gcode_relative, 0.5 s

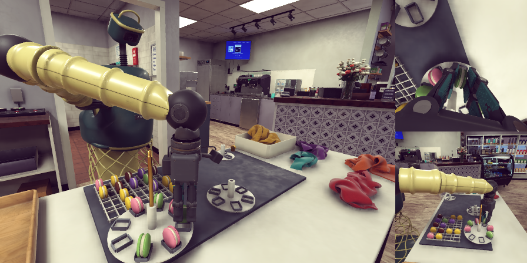R 910 -302 896, 0 0 -100, 69 -72 0, 21. Camera 1190 -568 1180, -66 71 -24, 73 68 2

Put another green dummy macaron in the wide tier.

G91 G1 X1.0 Y0.4 Z-8.6 A0.0 B0.0 C0.0 S0.1
